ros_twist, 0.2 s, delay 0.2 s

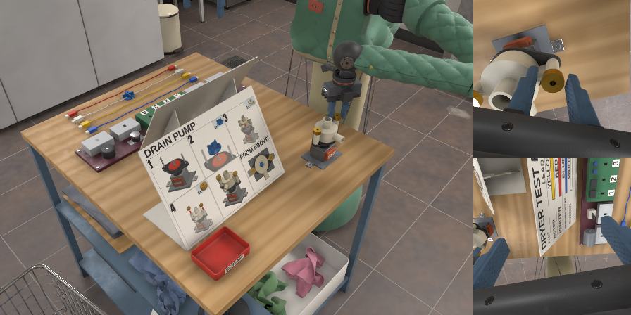R 751 -116 469, 0 0 -100, 0 -100 0, 110. L 561 258 139, 0 0 -100, -78 63 0, 34. Base. Camera 1681 646 948, -62 -43 -65, -57 82 0

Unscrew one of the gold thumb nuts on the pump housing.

right_twist: {linear: {x: -0.002, y: 0.000, z: 0.002}, angular: {x: 0.00, y: 0.00, z: 0.00}}
right_gripper: {position: 0.110}
left_twist: {linear: {x: -0.003, y: -0.001, z: 0.003}, angular: {x: 0.00, y: 0.01, z: -2.09}}
left_gripper: {position: 0.034}
cmd_vel: {linear: {x: 0.000, y: 0.000}, angular: {z: 0.00}}
